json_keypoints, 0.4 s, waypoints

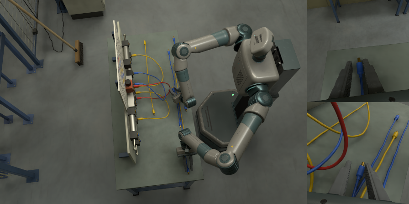R 541 -52 877, 33 -69 -64, -90 -43 0, 33. L 516 530 880, -3 71 -71, 100 5 1, 26. Base. Camera 706 783 2715, -1 -38 -93, -99 11 -4
{"right": {"points": [501.8, 30.6, 954.3, 565.2, -41.0, 877.0, 517.2, -63.7, 876.9]}, "left": {"points": [519.2, 445.6, 964.3, 539.2, 531.5, 879.7, 492.8, 529.4, 879.3]}, "base": [0.0, 0.0, 0.000]}

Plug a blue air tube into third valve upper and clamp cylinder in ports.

{"right": {"points": [508.5, 31.1, 953.1, 571.9, -40.4, 876.0, 524.0, -63.1, 875.8]}, "left": {"points": [519.2, 445.2, 955.5, 539.2, 531.0, 870.8, 492.8, 528.9, 870.5]}, "base": [0.1, 0.0, 0.000]}
